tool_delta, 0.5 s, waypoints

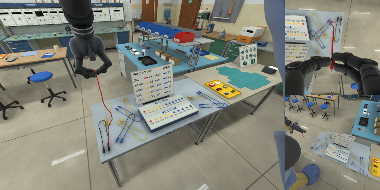R -211 246 465, -13 95 27, -91 -1 -41, 2, tips 0 -14 159, 15 9 160, -15 13 161. Base. Head -5 38. Camera 753, 0 62 78, 100 0 0

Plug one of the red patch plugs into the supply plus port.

R500501495500500500498t500511493i500491495m500489494 B500500500
